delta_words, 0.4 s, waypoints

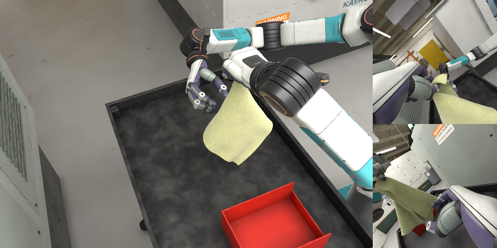R 33 666 682, 68 26 -69, -72 0 -70, 33, tips 15 24 122, 21 72 123, 4 72 123, -13 72 119, -28 74 108. L 84 523 588, -15 91 39, 33 42 -84, 0, tips 19 -54 119, 16 -69 122, 6 -37 83, -8 -29 64, -17 -31 57. Camera 1698, -6 74 67, 100 8 0

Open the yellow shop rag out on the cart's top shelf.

R right 0 close 1t500499500i500500500m500500500l500500500 L left 1 down 1 tipaway 0t498489494i502512497m500502497r500500499l500500501
